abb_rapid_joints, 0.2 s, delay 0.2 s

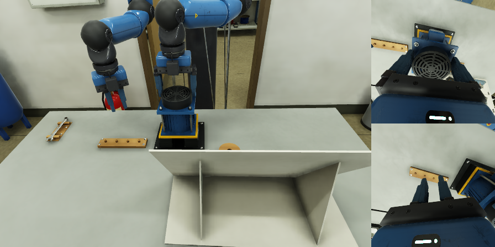R joints 9 4 95 0 -99 -36, 459 -277 135, 0 0 -100, -45 89 0, 28. L joints -39 19 82 0 -101 38, 447 -80 174, 0 0 -100, 2 100 0, 93. Torso joints 840. Camera 1042 -4 525, -78 -7 -63, -5 100 -6
T_ROB_R: MoveAbsJ [9.3,4.3,94.6,-0.1,-99.0,-36.0], vmax, fine, tool0;
T_ROB_R: g_MoveTo 27.7;
T_ROB_L: MoveAbsJ [-38.8,19.0,81.9,0.1,-100.9,37.7], vmax, fine, tool0;
T_ROB_L: g_MoveTo 92.6;
Set_torso [840.2];

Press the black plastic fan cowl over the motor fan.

T_ROB_R: MoveAbsJ [9.3,4.6,94.3,0.0,-99.0,-36.1], vmax, fine, tool0;
T_ROB_L: MoveAbsJ [-38.7,19.3,80.6,0.3,-99.8,37.6], vmax, fine, tool0;
T_ROB_L: g_MoveTo 89.8;
